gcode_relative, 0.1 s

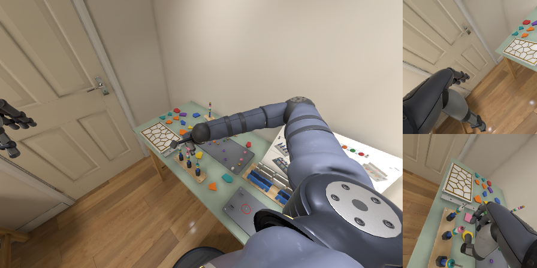R 521 -211 153, 0 -1 -100, 100 -5 0, 13, tips 18 27 106, 18 67 108, 7 44 67, -10 41 59, -22 40 54. L 549 217 438, 0 0 -100, -100 0 0, 96, tips 15 12 123, 21 -106 124, 4 -106 125, -13 -107 122, -28 -104 102. Base. Head -31 44. Camera 121 -41 670, 62 -37 -69, -51 -86 0

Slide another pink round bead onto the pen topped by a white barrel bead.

T1 G91 G1 X-5.7 Y-14.0 Z-1.9 A-0.1 B0.0 C3.9 S14.2
T1 M100 (middle) 0.0 -0.7 1.0
T1 M100 (ring) 0.0 -0.4 1.1
